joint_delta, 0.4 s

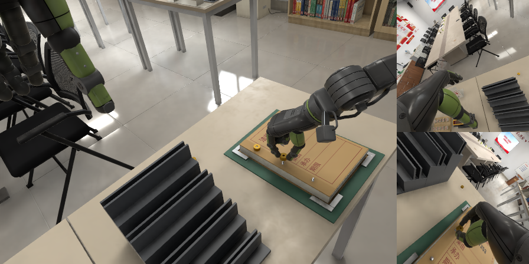R joints 57 83 -66 131 -127 60 -129, 407 -310 66, 0 -1 -100, 100 8 0, 5, tips 16 32 124, 16 59 125, 7 45 62, -10 43 56, -22 42 51. L joints 112 7 -53 68 61 -115 50, 515 29 450, 0 0 -100, -100 0 0, 96, tips 15 12 123, 21 -106 124, 4 -106 125, -13 -107 122, -28 -104 102. Torso joints 336. Camera 270 132 567, 49 -57 -66, -83 -53 -16

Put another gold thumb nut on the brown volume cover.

R495498497499492496504495t501512496i502488496m500500500r500500500l501499501
